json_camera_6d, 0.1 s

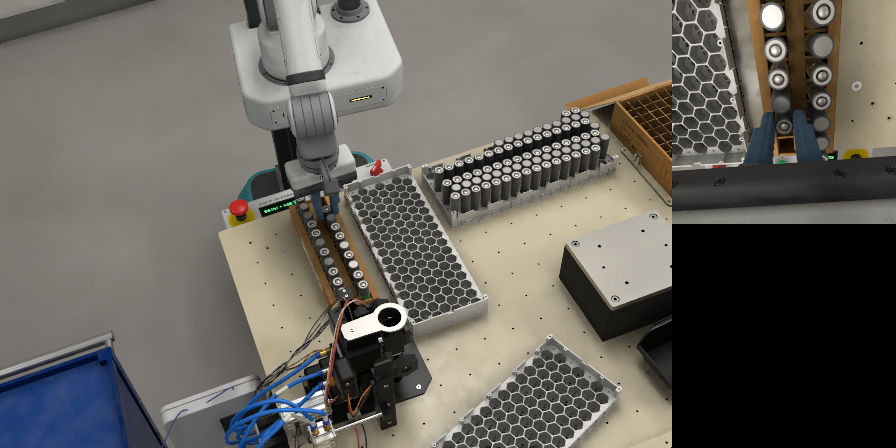R -16 -27 1444, 9 64 76, -94 32 -15, 17. Camera 1144, -9 -65 -76
{"arm": {"position": [-0.016, -0.027, 1.444], "rotation": [0.339, 0.696, -0.633, -0.936, 0.316, -0.154], "gripper": 0.017}}

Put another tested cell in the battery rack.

{"arm": {"position": [-0.017, -0.030, 1.439], "rotation": [0.338, 0.695, -0.634, -0.936, 0.315, -0.154], "gripper": 0.011}}
